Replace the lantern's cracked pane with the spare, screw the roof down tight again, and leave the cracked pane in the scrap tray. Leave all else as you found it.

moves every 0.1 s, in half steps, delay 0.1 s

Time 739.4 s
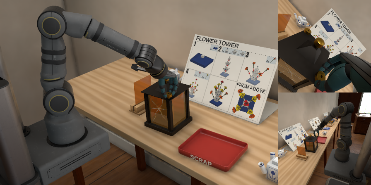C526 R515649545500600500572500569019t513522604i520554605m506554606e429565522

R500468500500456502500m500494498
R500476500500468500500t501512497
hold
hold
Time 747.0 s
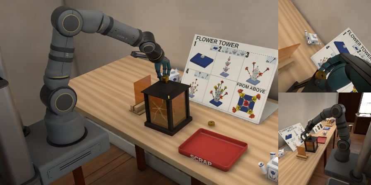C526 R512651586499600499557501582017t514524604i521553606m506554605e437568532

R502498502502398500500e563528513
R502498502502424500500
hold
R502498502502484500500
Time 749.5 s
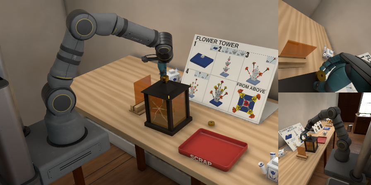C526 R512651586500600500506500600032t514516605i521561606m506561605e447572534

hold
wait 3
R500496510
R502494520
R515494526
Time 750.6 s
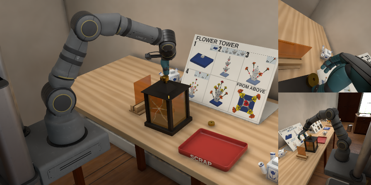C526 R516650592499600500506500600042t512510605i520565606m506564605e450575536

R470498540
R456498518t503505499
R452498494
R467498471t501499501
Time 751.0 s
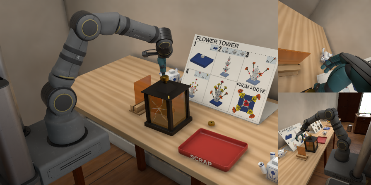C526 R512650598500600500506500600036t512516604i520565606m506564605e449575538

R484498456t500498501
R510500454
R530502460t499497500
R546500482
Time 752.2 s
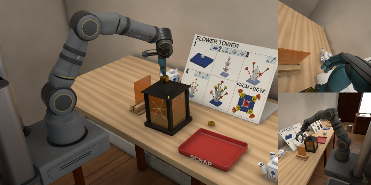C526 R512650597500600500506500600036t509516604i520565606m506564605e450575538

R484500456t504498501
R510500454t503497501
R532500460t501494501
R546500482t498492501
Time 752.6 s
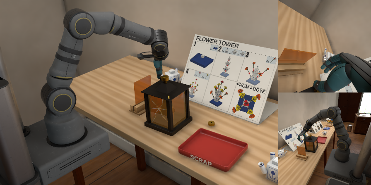C526 R509650591500600500506500600032t516519604i520565606m506564605e446572535

R551500503t495493500
R543500527t491496500
R526500542t491503499
R498500545t494506499
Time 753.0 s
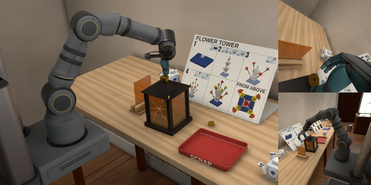C526 R516650592499600500506500600045t513507605i520565606m506564605e450574536

R474500537t498506499
R458500516t501505500
R453500496t503503500
R463500472t505501501
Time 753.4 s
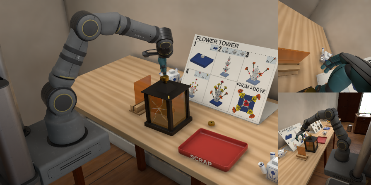C526 R512650597500600500506500600036t508516604i520565606m506564605e450575538

R480500457t505498501
R508500452t505496501
R529500456t503494501
R532498464t500493501
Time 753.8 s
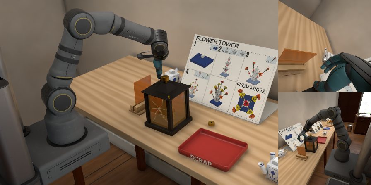C526 R509650592500600500506500600033t516519604i520565606m506564605e446572535

R521498470t497493500
R511498480t495496500
Rt497499500
R501500496t498502500
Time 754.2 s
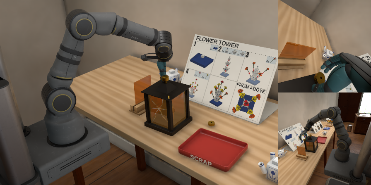C526 R512650587500600500506500600040t514512605i520565606m506564605e447572534

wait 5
R502500498
hold
hold
hold
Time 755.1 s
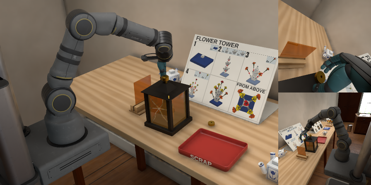C526 R512650587500600500506500600038t513514605i520565606m506564605e447572533

R501500508
R505502515
R516502524
R527504528
R529500536
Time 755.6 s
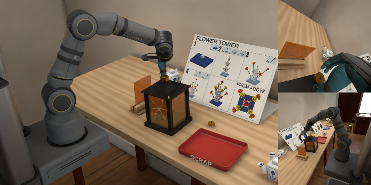C526 R513650588500600500506500600038t513513605i520565606m506564605e448573534

R518500546
R494498548t500505500
R471498542t501506500
R454498518t502505500
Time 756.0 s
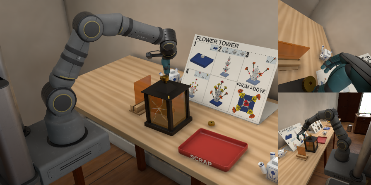C526 R516651595499600500506500600040t511511605i520565606m506564605e451576537

R451496497t504504499
R463496472
R482496458t502498500
R508498456
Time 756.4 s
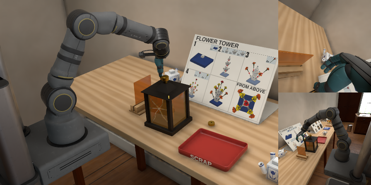C526 R509650596500600500506500600034t513518604i520565606m506564605e447573536

R530500462t499496501
R546500482
R553500501t495496500
R543500525t492499500
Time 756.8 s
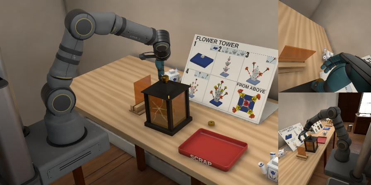C526 R511650590499600500506500600038t518514605i520565606m506564605e447572534

R524500544
R493500550t496505500
R471502542t499504499
R456502518t501503500
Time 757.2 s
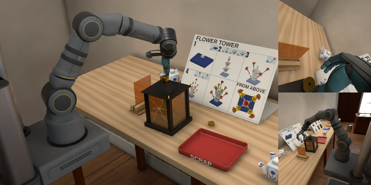C526 R516650595499600500506500600040t510512605i520565606m506564605e451576537

R455502496t503501500
R465500472
R482498458t503499500
R508500454t502498500
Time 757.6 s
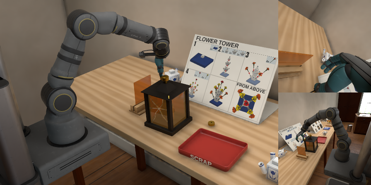C526 R509650596500600500506500600035t511517604i520565606m506564605e447573536

R530502462t501497500
R545504480t499495500
R551504501t496495500
R543504525t494497500
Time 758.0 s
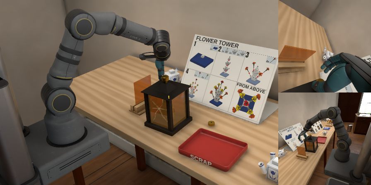C526 R511650590499600500506500600037t518515604i520565606m506564605e447573534

R528502542t492503500
R500500547t494507500
R474498539t498508500
R458496516t500506500
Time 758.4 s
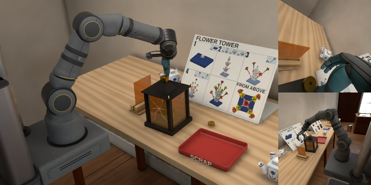C526 R516651595499600500506500600041t510510604i520565606m506564605e452576537

R454496492t502504500
R464498468t505501500
R481500453t506498500
R507502450t505494501
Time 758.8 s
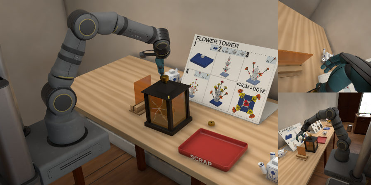C526 R510650596500600500505500600031t509521604i520565606m506564605e447573536

R531502458t502491501
R547500479t499490501e524514510
R551498503t496491501
R539500528t493495500
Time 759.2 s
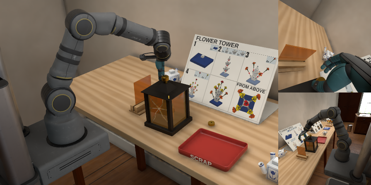C526 R512650589499600500506500600037t519514604i520565606m506564605e447573534

R520500545t493500500
R494502546t496503500
R472500537t498505500
R458500516t501506500
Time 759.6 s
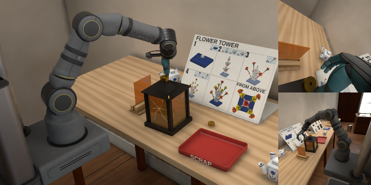C526 R516651595499600500506500600044t509508604i520565606m506564605e451576538

R453500496t505506500
R461500474t509504500
R478502457t509499501
R508502454t507495501
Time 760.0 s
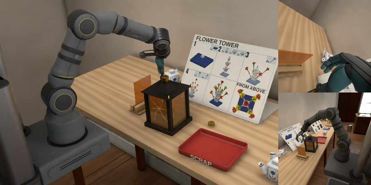C526 R509650596500600500505500600032t509520603i520565606m506564605e447573537

R529502458t504493501
R528500465t500493501
R519500468t496493501
Rt493495500
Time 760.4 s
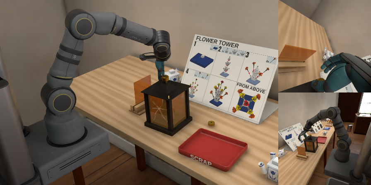C526 R511651590500600500506500600037t520515604i520565606m506564605e447572535

R502500489t495499500
Rt497502500
hold
hold
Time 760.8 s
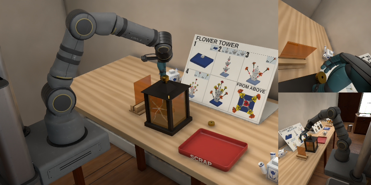C526 R512651587500600500506500600039t513513605i520565606m506564605e447572534

hold
R503498506
R506498513
R520498521
R533500525
R533498535
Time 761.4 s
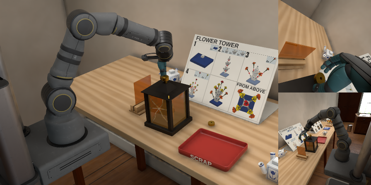C526 R513650589499600500506500600039t513513605i520565606m506564605e448573535

R518500544
R492498546t501503499
R472496535t501503499
R458498514t502502499
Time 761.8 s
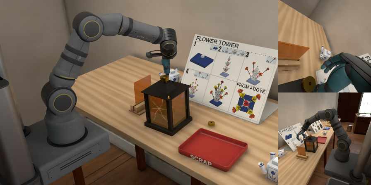C526 R516650595499600500506500600039t511513605i520565606m506564605e451576538

R452498490t503501500
R462498468
R479498453t504497501
R507500450t503495501
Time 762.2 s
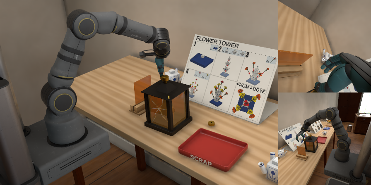C526 R509650596500600500505500600033t512519604i520565606m506564605e447573536

R527500455t501495501
R528500465t499496500
R517498471
R505498481t498500500
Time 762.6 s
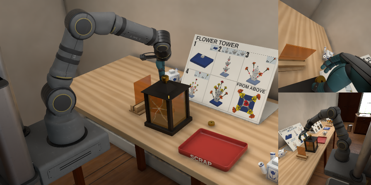C526 R512650588500600500506500600038t515514605i520565606m506564605e446572534

Rt498501500
hold
hold
Rt500503500i500496500m500497500
R500500502t500505500i500494500m500495500
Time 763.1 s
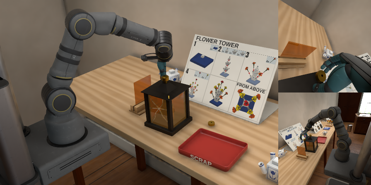C526 R512650586500600500506500600038t513514604i520565606m506564605e446572533

Rt500505500i500494500m500495500
Rt500505500i500494500m500495500
Rt500504500i500494500m500495500
Rt500504500i500493500m500495500
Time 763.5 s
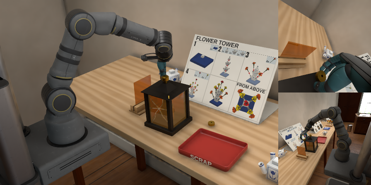C526 R512650586500600500506500600027t513519605i520558606m506559605e446572534

Rt500504500i500493500m500494500
R502500500t499505500i500499500m500499500
Rt500502499i500496499m500498499
Rt500508498i499493498m499495498
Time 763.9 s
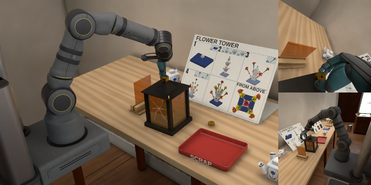C526 R512650586500600500506500600020t513522605i520554606m506555606e446572534

Rt501514496i498490497m499492497
R502500500500498500500t501516495i498489496m499491496
R502496500500486500500t501517495m500491496
R502494500500472500500t501516495
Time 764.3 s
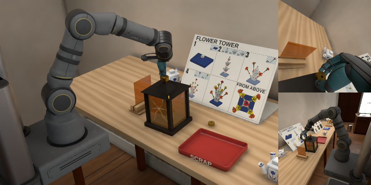C526 R512650586499600500505500600017t513523604i520552606m505554605e447572534

R502488500500460500500
R504482499500456500500i498490497
R502474500500456500500
R502468500500458500500
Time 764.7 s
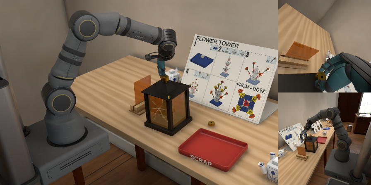C526 R512648587500600500487500599017t513523604i520552605m506554605e450574534

R500476500500470500500
hold
R500496500500494500500
hold
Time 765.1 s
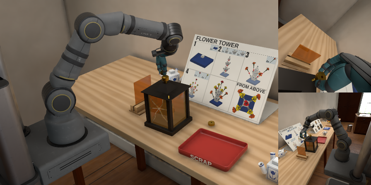C526 R512644587500600500468500595017t513523604i520552606m506554605e453576535

hold
R512484490500508502500
R529474479500520502500
R555478458500532500500
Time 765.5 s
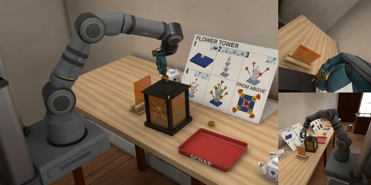C526 R513644587500600500468500595017t513523604i520552606m506554605e453576535

R577494442500540500500
R592510433500544500500
R600516432500546500500
R602522431500548500500
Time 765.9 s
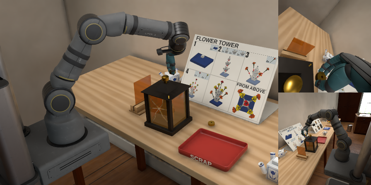C526 R523642578499600500488500599017t513523604i520552606m506554605e456577533

R601526429500548498500t503517495m499492497
R601532429500548498500
R599534430500546498500
R596540432500546500500
